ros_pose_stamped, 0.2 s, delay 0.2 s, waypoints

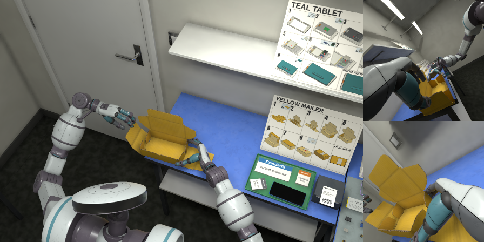R 705 -40 843, 1 94 -34, 100 -1 0, 119, tips 22 -20 148, 30 132 152, 6 130 155. L 697 250 958, 4 -62 -78, -4 78 -62, 52, tips 21 -22 154, 30 -94 154, 5 -94 154. Base. Camera -277 -493 2487, 56 25 -79, 34 -94 -6
right_pose: {position: {x: 0.7048, y: -0.0404, z: 0.8434}, orientation: {x: -0.582, y: -0.577, z: -0.409, w: 0.402}}
right_gripper: {position: 0.1190}
right_thumb: {thumb_x: 0.0217, thumb_y: -0.0202, thumb_z: 0.1480}
right_index: {index_x: 0.0295, index_y: 0.1324, index_z: 0.1523}
right_middle: {middle_x: 0.0060, middle_y: 0.1298, middle_z: 0.1549}
left_pose: {position: {x: 0.6971, y: 0.2505, z: 0.9576}, orientation: {x: -0.027, y: 0.944, z: -0.328, w: 0.011}}
left_gripper: {position: 0.0520}
left_thumb: {thumb_x: 0.0212, thumb_y: -0.0217, thumb_z: 0.1536}
left_index: {index_x: 0.0299, index_y: -0.0942, index_z: 0.1544}
left_middle: {middle_x: 0.0053, middle_y: -0.0940, middle_z: 0.1544}
base: {forward: 0.0000, left: 0.0000, turn_left: 0.000}

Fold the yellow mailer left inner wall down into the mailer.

right_pose: {position: {x: 0.7052, y: -0.0400, z: 0.8425}, orientation: {x: -0.582, y: -0.577, z: -0.409, w: 0.402}}
right_thumb: {thumb_x: 0.0212, thumb_y: -0.0196, thumb_z: 0.1485}
right_index: {index_x: 0.0298, index_y: 0.1312, index_z: 0.1525}
right_middle: {middle_x: 0.0061, middle_y: 0.1297, middle_z: 0.1548}
left_pose: {position: {x: 0.7003, y: 0.2772, z: 0.9023}, orientation: {x: -0.025, y: 0.901, z: -0.432, w: 0.011}}
left_gripper: {position: 0.0514}
left_thumb: {thumb_x: 0.0210, thumb_y: -0.0214, thumb_z: 0.1536}
left_index: {index_x: 0.0291, index_y: -0.0954, index_z: 0.1545}
left_middle: {middle_x: 0.0063, middle_y: -0.0943, middle_z: 0.1547}
base: {forward: 0.0001, left: 0.0001, turn_left: 0.000}
